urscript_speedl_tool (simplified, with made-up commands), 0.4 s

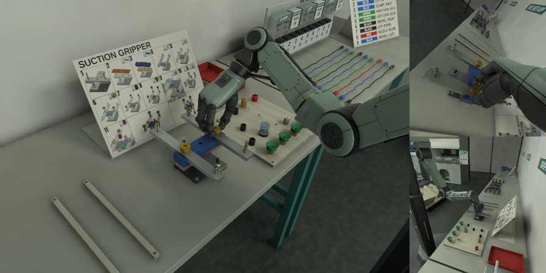R 65 565 755, -6 100 1, -83 -4 -56, 22, tips 20 35 149, 31 77 151, 9 76 150, -13 48 79. Base. Camera 669, 4 62 78, 100 -6 0

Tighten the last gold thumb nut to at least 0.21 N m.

speedl(in_tool([0.001, -0.001, 0.004, 0.02, -0.02, 0.69]), a=5)
rq_move(247)
set_thumb([0.008, 0.059, -0.030])
set_index([-0.004, -0.030, -0.015])
set_middle([-0.003, -0.017, -0.016])
set_ring([0.000, 0.000, -0.010])
set_base([0.000, 0.000, 0.000])
